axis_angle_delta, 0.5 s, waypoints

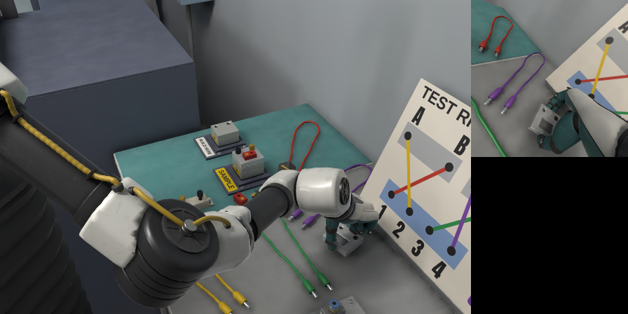R 371 -621 31, 0 0 -100, 90 -44 0, 50, tips 15 14 124, 23 79 125, 6 79 125, -10 40 61, -21 40 55. Base. Camera -284 -684 717, 72 33 -61, 39 -92 -3

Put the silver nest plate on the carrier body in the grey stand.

position: 5.3 8.3 6.4; rotation: -0.01 0.00 1.00 16.1; gripper: 3.6; thumb: 0.1 1.5 -0.2; index: -0.1 -0.7 -0.1; middle: 0.0 -0.9 -0.2; ring: 0.0 0.1 -0.5; little: 0.0 0.1 -0.3
base: 0.0 0.0 0.0
